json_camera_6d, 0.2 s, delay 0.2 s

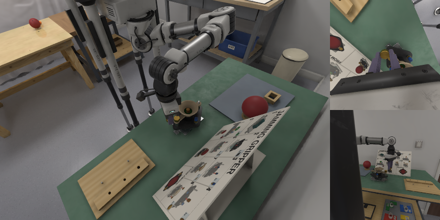R 17 32 603, 9 64 77, -27 -72 64, 24. Base. Camera 618, -9 -63 -77
{"arm": {"position": [0.017, 0.032, 0.603], "rotation": [-0.957, 0.269, -0.106, -0.274, -0.722, 0.635], "gripper": 0.024}, "base": [0.000, 0.000, 0.000]}

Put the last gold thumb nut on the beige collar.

{"arm": {"position": [0.094, -0.035, 0.627], "rotation": [-0.817, 0.491, -0.303, -0.570, -0.600, 0.562], "gripper": 0.014}, "base": [0.000, 0.000, 0.000]}
